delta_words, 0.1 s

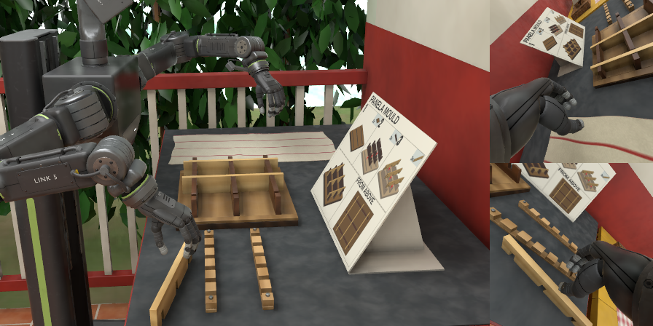R -130 498 945, 0 100 1, 100 -1 4, 28, tips 13 19 105, 18 59 105, 3 60 105, -10 60 102, -23 62 92. L 60 440 1686, 1 100 1, -60 0 80, 28, tips 12 -19 105, 18 -59 106, 3 -60 105, -10 -60 102, -23 -61 92. Base. Camera 1392, 0 34 94, 100 1 0

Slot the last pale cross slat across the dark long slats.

R left 13 down 21 near 18 cw 5t500499500m500499500r500500500l500500500 L right 0 close 1t500500500i500500500m500500500r500500500l500500500 B500500500
